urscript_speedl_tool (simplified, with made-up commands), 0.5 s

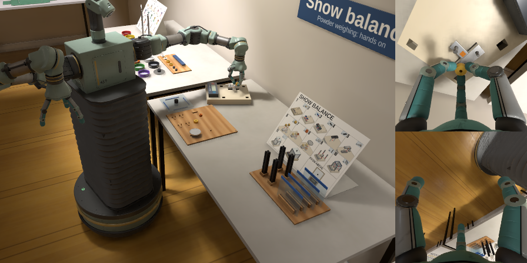R -503 724 1120, 0 100 0, 77 0 64, 142, tips 0 -82 147, 71 41 147, -71 41 147. L 265 953 1884, 1 100 0, -97 1 22, 20, tips 0 17 146, 16 -9 146, -16 -9 146. Base. Camera 1029, 1 58 82, 100 -2 0

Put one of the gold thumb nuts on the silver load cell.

right: speedl(in_tool([0.000, 0.000, 0.000, 0.00, 0.00, 0.00]), a=5)
right: rq_move(0)
right: set_thumb([0.000, 0.000, 0.000])
right: set_index([0.000, 0.000, 0.000])
right: set_middle([0.000, 0.000, 0.000])
left: speedl(in_tool([0.000, 0.000, 0.008, 0.00, 0.00, 0.14]), a=5)
left: rq_move(245)
left: set_thumb([0.000, 0.003, 0.003])
left: set_index([0.000, 0.000, 0.000])
left: set_middle([0.000, 0.000, 0.000])
set_base([0.000, 0.000, 0.000])
